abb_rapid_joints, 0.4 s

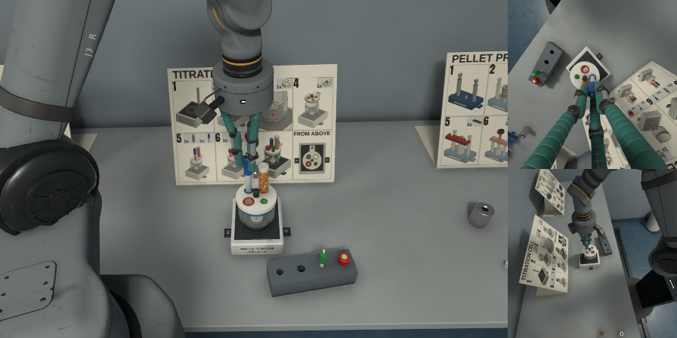R joints -18 57 29 113 -12 45 -51, 472 -168 217, 0 0 -100, 0 100 0, 16. Torso joints 911. Base. Camera -68 -196 702, 73 2 -69, 0 -100 -3
MoveAbsJ [-17.8,57.2,28.5,113.1,-11.7,44.7,-50.9], vmax, fine, tool0;
g_MoveTo 16.3;
Set_torso [910.6];
Set_base [0.0,0.0,0.0];

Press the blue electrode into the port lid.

MoveAbsJ [-17.9,57.2,29.3,113.1,-11.5,43.7,-50.5], vmax, fine, tool0;
g_MoveTo 7.7;
Set_base [0.0,0.2,0.0];
